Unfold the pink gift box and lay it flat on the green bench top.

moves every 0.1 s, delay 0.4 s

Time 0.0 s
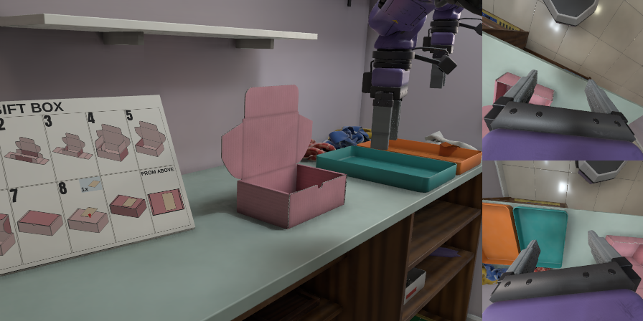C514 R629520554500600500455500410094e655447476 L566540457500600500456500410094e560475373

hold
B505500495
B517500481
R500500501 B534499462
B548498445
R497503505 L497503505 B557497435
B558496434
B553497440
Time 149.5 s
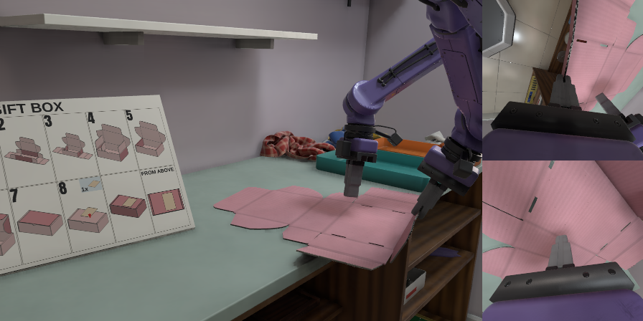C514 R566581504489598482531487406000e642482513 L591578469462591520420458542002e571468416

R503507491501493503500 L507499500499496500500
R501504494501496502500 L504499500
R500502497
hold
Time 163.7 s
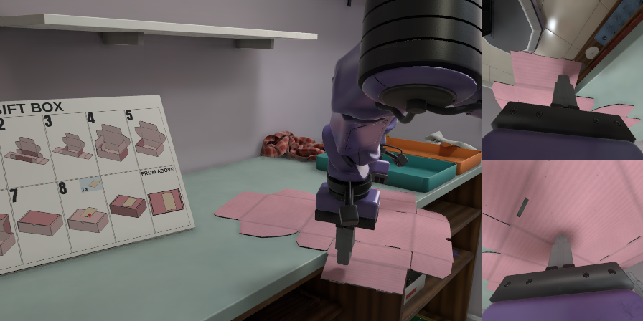C514 R568590498483597483547492412000e642484514 L548585439506598519407498537000e536496353

L499499542e498498541
R500504500 L500503540
L500507539
L500512537
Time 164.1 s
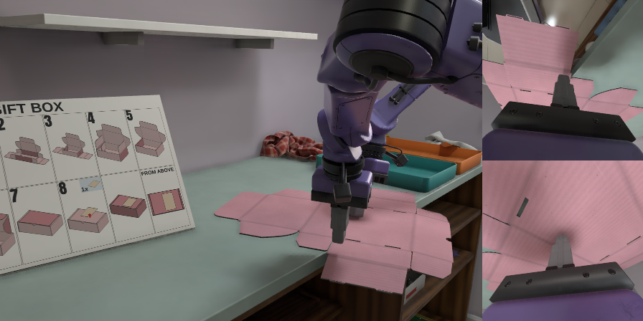C514 R568590498483597483547492412000e642484514 L547582453506598519407499537000e535491368

R500505500 L500514535
L500514529
L500512522
R501504500 L500508513
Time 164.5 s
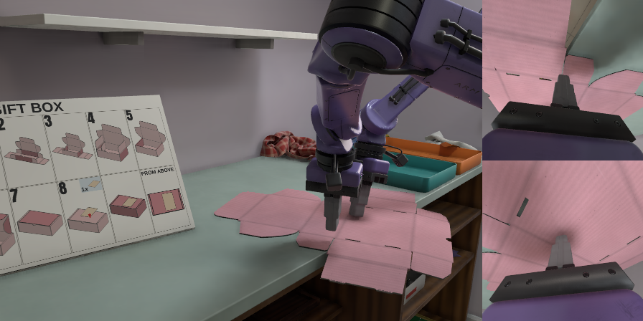C514 R568590498484597483547492412000e642484514 L547584467507598519407499537000e534492382

hold
hold
hold
hold
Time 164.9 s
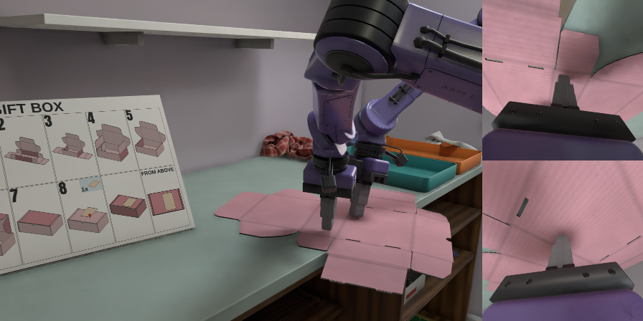C514 R568590498484597482547492412000e642484514 L548588475507598519407499538000e535495391

L500501501
L500502501
L500503501
L499503500
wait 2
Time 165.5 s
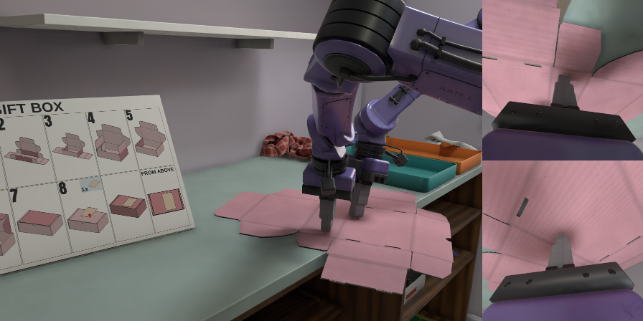C514 R568590498483597483547492412000e642484514 L548588475506598519407499537000e535495391

L500501501
hold
hold
hold
